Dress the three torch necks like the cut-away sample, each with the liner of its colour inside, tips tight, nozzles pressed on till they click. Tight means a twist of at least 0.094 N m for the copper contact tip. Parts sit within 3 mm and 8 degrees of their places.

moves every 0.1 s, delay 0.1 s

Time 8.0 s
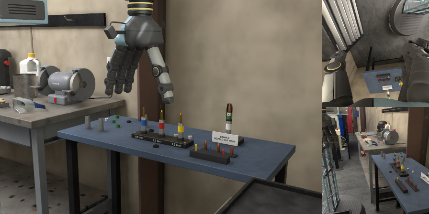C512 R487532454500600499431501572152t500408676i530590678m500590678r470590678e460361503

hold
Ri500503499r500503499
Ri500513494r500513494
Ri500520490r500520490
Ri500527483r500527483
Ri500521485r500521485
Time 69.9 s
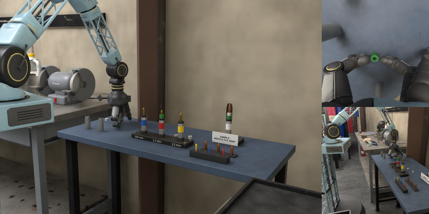C512 R448609661501600500514500599022t500476658i530623658m500521659r470622660e403444617

Rt500504500m500495500
Rt500504500m500495500
Rt500500499m500499499
Rt500501498i500496503m500496497r500501499
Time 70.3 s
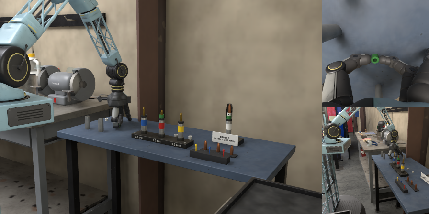C512 R448610661501600500514500599016t500478659i530625657m500518661r470621660e403444617

Rt500503497i500493506m500493496r500497502
Ri500492506r500493505
R501497499t500505498i500492506m500493497r500493505
R501492498i500492506r500494504
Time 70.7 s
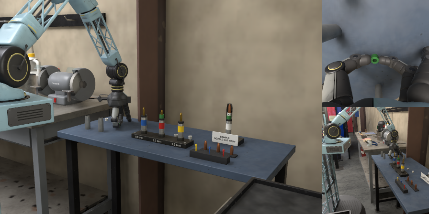C512 R448610661501600500513500599015t500478657i530617663m500517659r470614666e403443616

R505485493500500500500i500492505r500496503
R510479486501500500500i500492505m500493497
R517473478502500500500i500492505
R523469470503500500500i500492505r500502499
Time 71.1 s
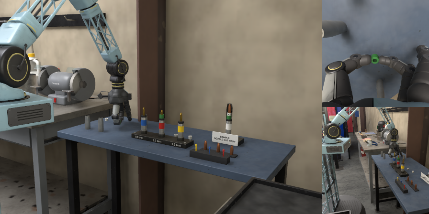C512 R451603657501600501513499599015t500479657i530607669m500517659r470607671e405437610

R527467466504500500500i500492505
R528467463504499500500i500491504
R529468462505499499500
R529468462505499499500e510476457
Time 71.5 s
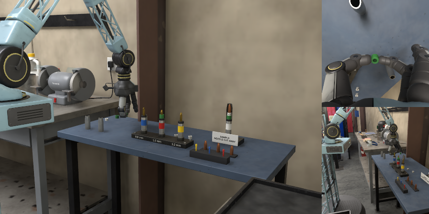C512 R463589642502600508512492599015t500479657i530595676m500517659r470608670e410426593

R529469461505500500500e508478458
R529469461504500500500
R528472463504500500500
R525476467503499500500
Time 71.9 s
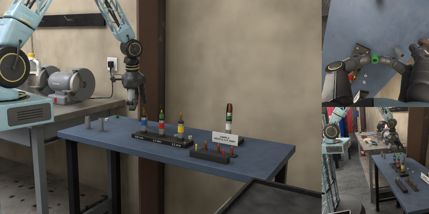C512 R473578628503599514512486598015t500479657i530595676m500517659r470608670e413418576

R521483473502499500500
R517489479501500500500
R511496486
R506503492
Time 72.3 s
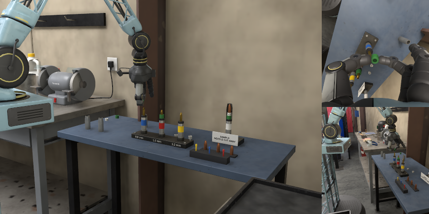C512 R481571617502598517511482598015t500479657i530595676m500517659r470608670e415415568

R502507498
hold
R500501500
hold
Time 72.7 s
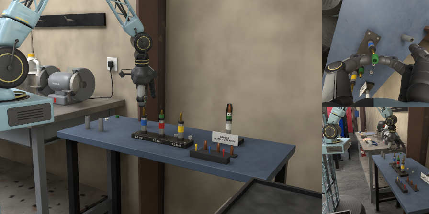C512 R482573617502599517511483598015t500479657i530595676m500517659r470608670e417416568

hold
R500501500
R500502500501499501500
R500504500502499502500
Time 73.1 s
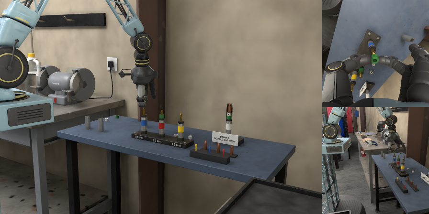C512 R481573617502598517511482598015t500479657i530595676m500517659r470608670e417416568

R501505499
R500506499
R499505500
R499505500
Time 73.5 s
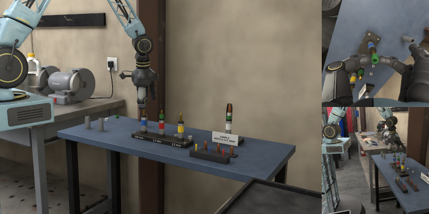C512 R482576617501598519511481598015t500479657i530595676m500517659r470608670e419417568

R500504499
R500504499
R500503499
R500503500499500500500
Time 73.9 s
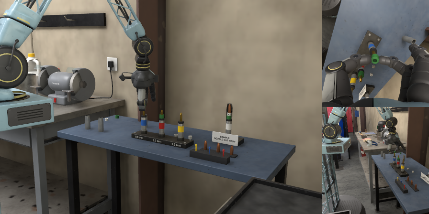C512 R482577616501598519511481598015t500479657i530595676m500517659r470608670e421418568

R500502500498500500500
R500502501497500501500
R500501501496500501500
R500501502495500500500
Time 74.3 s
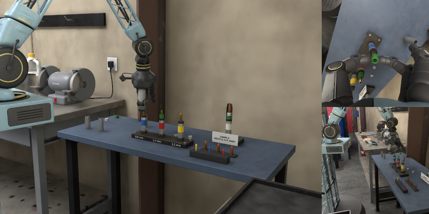C512 R482578617500599514511486598014t500479657i530595676m500517659r470608670e420419571

R500502502494500500500
R500503501492500501500
R500503501492500501500
R500503500493500501500
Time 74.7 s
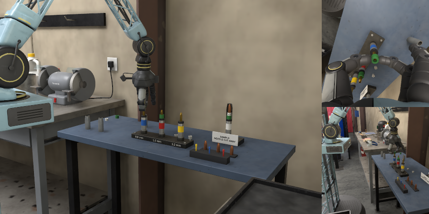C512 R482579617499600506511495599014t500479657i530595676m500517659r470608670e418421578

R500504500496500500500
R500506500
R500507500
R500506500
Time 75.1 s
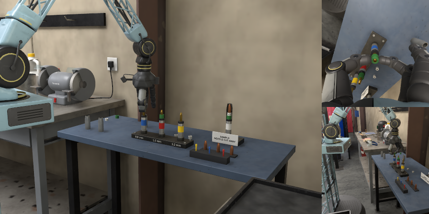C512 R482581617499600502511498599014t500479657i530595676m500517659r470608670e418423581

R500506500
R500506500t500503499
R500506500t500501499m500497499
R500505500t500499500m500500501
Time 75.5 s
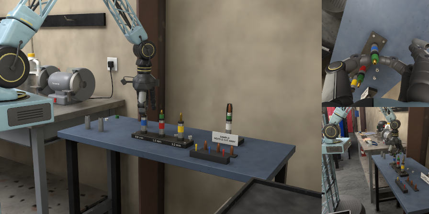C512 R482583617499600502511498599015t500479657i530595676m500517660r470608670e420424582

R500504500m500501500
Rt500499500
Rm500501499
Rt500498500i500502499m500503500r500501499
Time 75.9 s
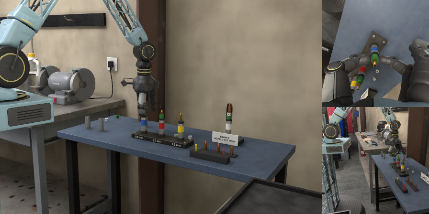C512 R482584617499600502511498599018t500477658i530595676m500519660r470608670e420424582

Rt500493500i500509496m500507500r500505497
Rt500494500i500515492r500510493
Rt500497500i500517490r500511492
Ri500516490r500510492
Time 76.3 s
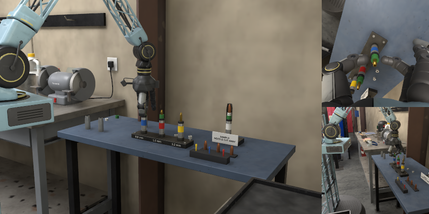C512 R482584617499600502511498599030t500472657i530611667m500525660r470618663e420424582

R499495500i500512491r500507494
R498490500i500510492r500505496
R492488502
R484490506r500502498
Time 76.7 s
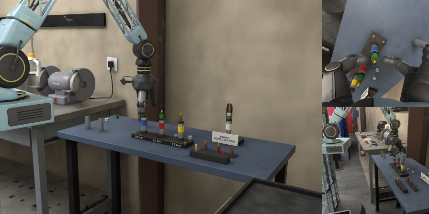C512 R480581617499600502511498599030t500472657i530623658m500525660r470623658e418422581

R473495511
R465499514i500501499r500501499e477494507
R463503516499500500500e478497510
R467504519e482499511
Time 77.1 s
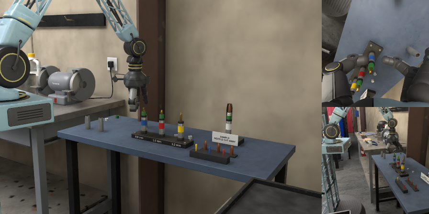C512 R468581622499600502511498599030t500472657i530624657m500526660r470624657e410420583

R471506524
R475507529
R477507536500500500500
R480508542
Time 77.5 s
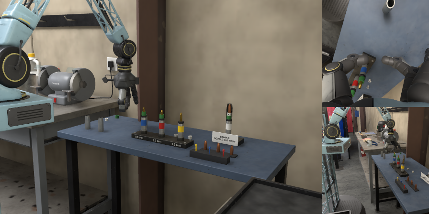C512 R457583634499600501511499599030t500472657i530624657m500526660r470624657e405422589

R482509548
R484510552500500499500
R486510554
R488509555
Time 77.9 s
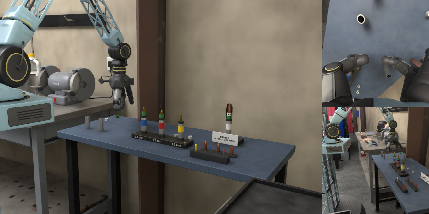C512 R451587654500600500511500599030t500472657i530624657m500526660r470625657e401428601

R490509556e490523532
R490510556500500500500
R489510556
R490510556
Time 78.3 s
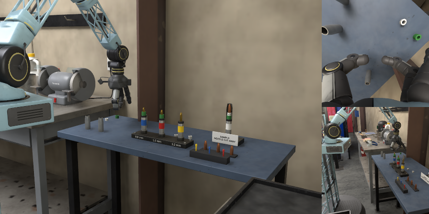C512 R446591676500600499511501599030t500472657i530624657m500526660r470625657e397439614

R491510555
R491512554501499499500
R491513549
R492512543
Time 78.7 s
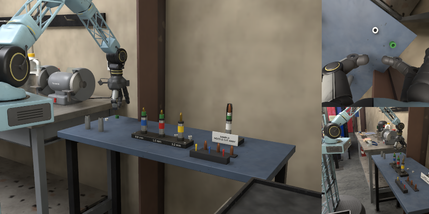C512 R443595698501600499511501599030t500472657i530624657m500526660r470625657e395451625

R495512532
R497512522
R498514511
R499513504
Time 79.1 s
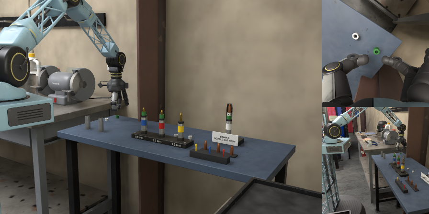C512 R441601708501600500510500599030t500472657i530624657m500526660r470625657e395459631

R500510500
hold
R500500499500500500500
hold
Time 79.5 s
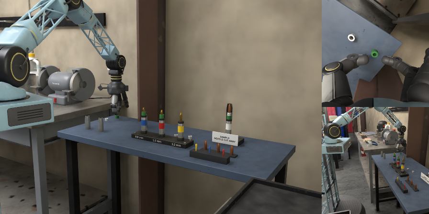C512 R441603708501600500510500599030t500472657i530624657m500526660r470625657e395460632

hold
R500506500500501500500
R500512500t500502500m500498500
R500516500t500501500m500499500
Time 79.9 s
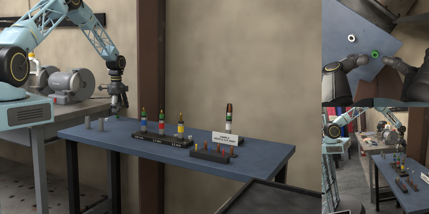C512 R441605708501600500511500599029t500473657i530624657m500525660r470625657e395462633

R500514500t500502499i500496503m500496498r500496503
R500509500t500502500i500501500m500498500r500500499e498506504
R500505500t500504501m500496501r500501499
R500503500m500496501
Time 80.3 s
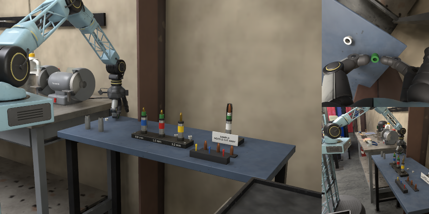C512 R441609708501600500511500599024t500475657i530625657m500522660r470623657e395464634

Rt500504500m500495500
Rt500504500m500495500
Rt500504500m500495500
Rt500500499i500499501m500498499r500499501
Rt500501498i500495504m500495497r500495505
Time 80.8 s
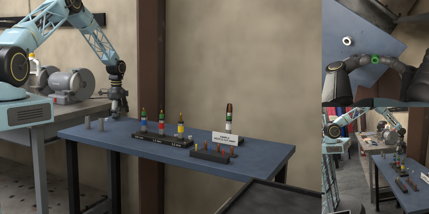C512 R441610708501600500511500599017t500478659i530625657m500518661r470624657e395465634

Rt500503497i500493506m500493495r500493506
R500496500i500493506r500493506
R500489500t500505498i500492506m500493497r500492506
R501481497i500492506r500492506
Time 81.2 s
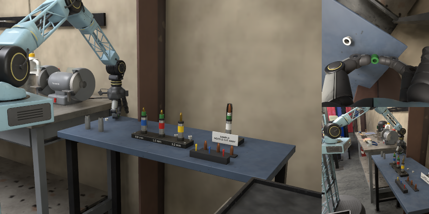C512 R441608708501600500511500599015t500478657i530617664m500517659r470616664e395464634

R502475492i500492506r500492506
R504471486i500492505r500492505
R505472480501500500500i500492505m500493497r500493504
R506474473i500493504
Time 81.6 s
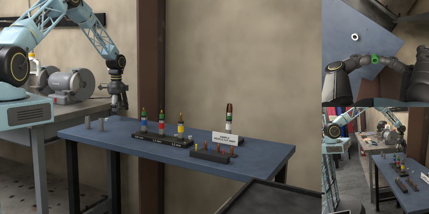C512 R442598703501600501511499599015t500479657i530606671m500517659r470606671e395454628

R507476467i500493504r500494503
R509478460500500500500r500494503
R511480455501500500500
R512482450i500497501r500495502e503469470
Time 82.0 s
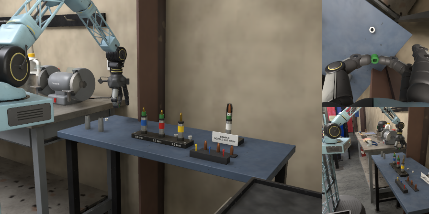C512 R446589688501600502511497599014t500479657i530600674m500516659r470600674e396442617

R512484448501500500500e503470469
R512486446501501500500i500497501r500496502e505472467
R513486445501501500500i500497501r500498501e507473465
R515486445501500500500e507475465
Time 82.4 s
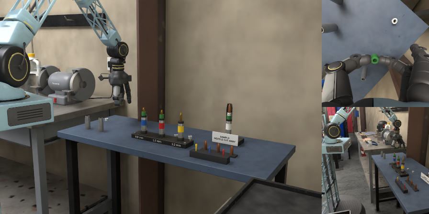C512 R451583667502600505512495599014t500479657i530596676m500516659r470595676e398430604

R516485447501500500500
R518486450501500500500
R520486452501500500500
R523487454501500500500
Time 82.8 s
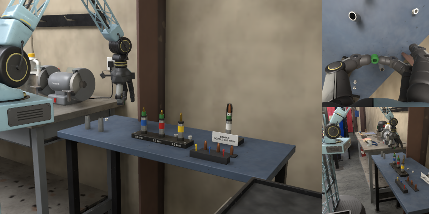C512 R457578649502600507512492599014t500479657i530595676m500516659r470595676e402421589

R526487456501501500500
R531486457502501500500
R534486457502500500500
R537486459502500500500
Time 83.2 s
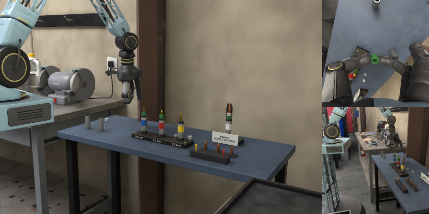C512 R469572629502599511512489599014t500479657i530595676m500516659r470595676e407416577

R539487463e512496481
R541487466501501500500e513498485
R543487468501500500500e515500486
R545487468502500499500e517501485
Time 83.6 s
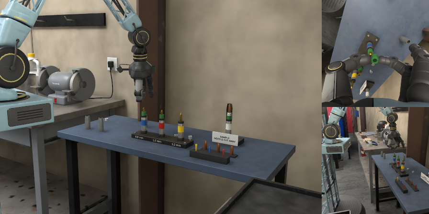C512 R483567616502599513512487598014t500479657i530595676m500516659r470595676e413415569

R546487468
R545488468501501500500
R544491469501501500500
R541496471
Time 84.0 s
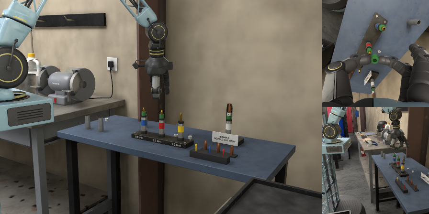C512 R501562603502599515513485598014t500479657i530595676m500516659r470595676e421416564

R537500475501500499500
R531505479501500499500
R525510482
R519515486
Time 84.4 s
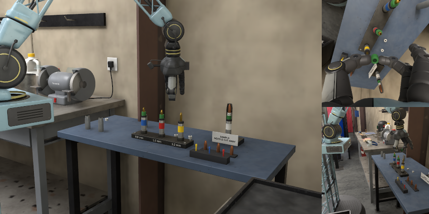C512 R516563594503599516513484598014t500479657i530595676m500516659r470595676e430420561

R513519490
R508520494501500500500
R504518497
R502513500e507506504
